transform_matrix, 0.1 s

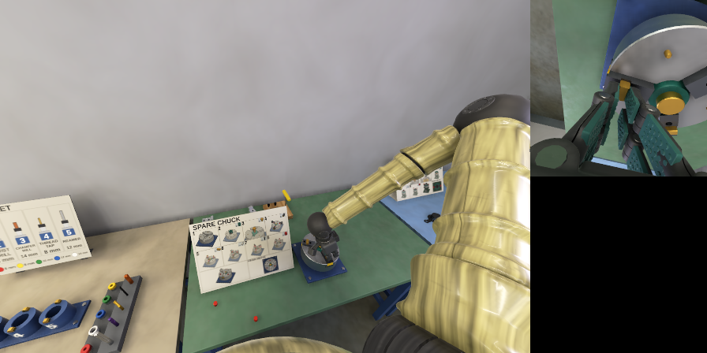R 424 -469 130, -7 -40 -91, 99 -16 0, 11. Base. Camera 131 -36 833, 76 -33 -57, -40 -92 0
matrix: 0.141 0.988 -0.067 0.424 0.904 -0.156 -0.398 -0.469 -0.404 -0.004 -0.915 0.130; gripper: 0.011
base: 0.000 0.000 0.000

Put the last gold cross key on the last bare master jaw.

matrix: 0.141 0.988 -0.067 0.424 0.904 -0.156 -0.398 -0.470 -0.403 -0.004 -0.915 0.130; gripper: 0.051
